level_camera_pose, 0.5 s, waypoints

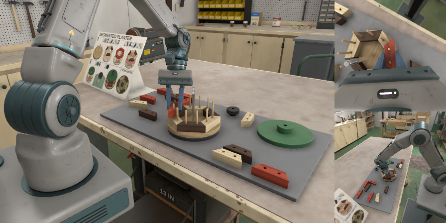R 12 336 786, -8 92 -39, -98 -1 18, 27. Base. Camera 426, -1 41 91, 100 4 0
R503584446492592461402499518027 B500500500

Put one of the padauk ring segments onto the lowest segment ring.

R503585447492592461402499518018
